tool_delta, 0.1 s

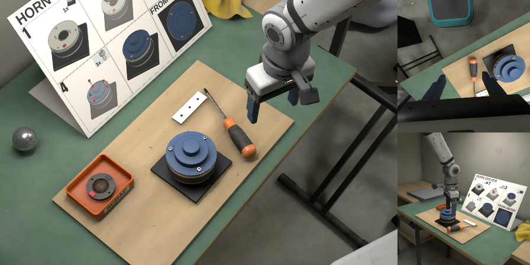R 142 845 592, 0 100 1, -89 0 -46, 77. Camera 1014, 1 84 54, 100 -1 0

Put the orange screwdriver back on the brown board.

R502497491500501500500
